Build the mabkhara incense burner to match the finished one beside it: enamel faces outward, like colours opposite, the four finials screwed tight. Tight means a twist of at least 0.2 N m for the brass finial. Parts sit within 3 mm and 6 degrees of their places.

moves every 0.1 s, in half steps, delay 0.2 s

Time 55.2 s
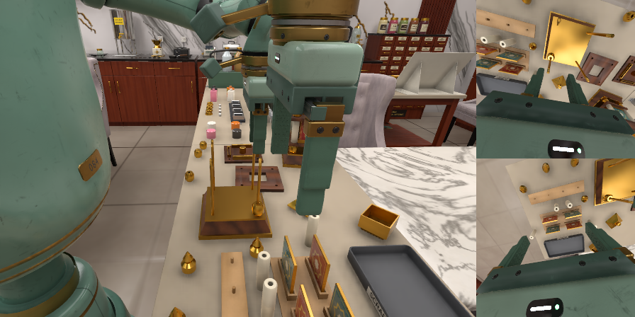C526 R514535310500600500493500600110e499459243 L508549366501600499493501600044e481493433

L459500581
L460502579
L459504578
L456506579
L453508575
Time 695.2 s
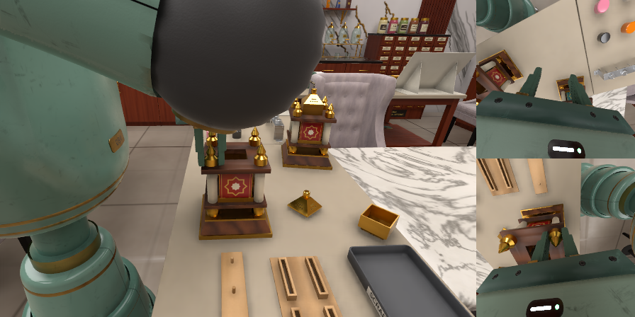C526 R489556357500600499400500500025e498502286 L497536442500600499552501585054e441484488

hold
hold
R500498500500500500514
hold
hold
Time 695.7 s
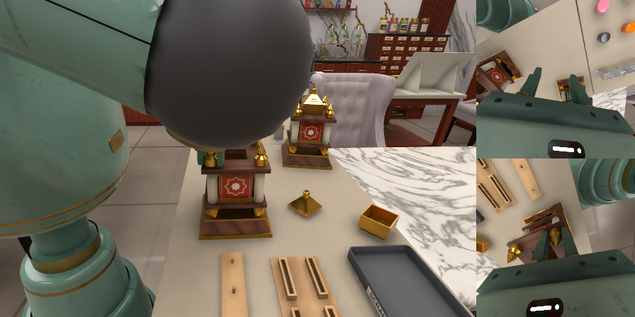C526 R489556357500600499401500512030e498504286 L497536442500600499552501585054e441484488

R498500499
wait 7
R500500500500500500497
R500500500500500500497
R497498501500500500497
hold
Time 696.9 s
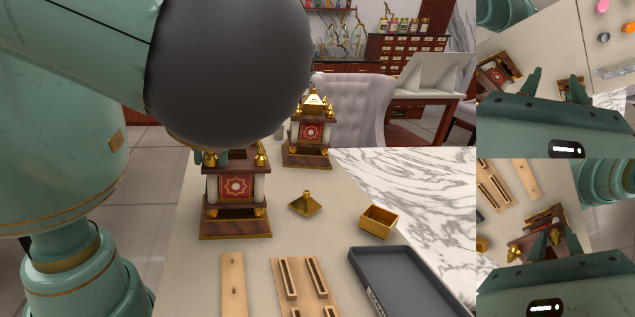C526 R489556357500600499401500512036e498504286 L497536442500600499552501585054e441484488

R500500500500500500497
hold
R500500500500500500497
R498498499
R498498499500500500497
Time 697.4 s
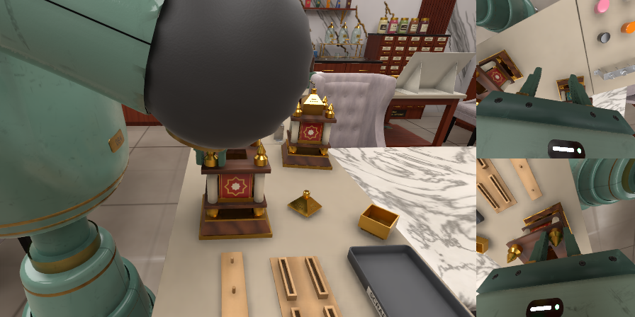C526 R489556357500600499401500512027e498504286 L497536442500600499552501585054e441484488

hold
R500500500500500500497
hold
R500500500500500500497
R500500500500500500497
R500500500500500500497
R500500500500500500497
R500500500500500500497
R500500500500500500497
R500500500500500500497
R500500500500500500497
R500500500500500500497
R500500500500500500497
R500500500500500500497
R500500500500500500497
R500500500500500500497
R500500500500500500497
R500500500500500500497
R500500500500500500497
R500500500500500500497
R500500500500500500515
R500500500500500500514
hold
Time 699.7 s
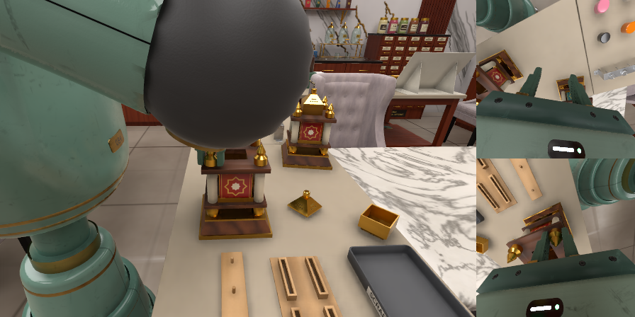C526 R489556357500600499401500512025e498504286 L497536442500600499552501585054e441484488

hold
hold
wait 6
R498498499500486500500
R498498499500462500500
R500500500500444500500
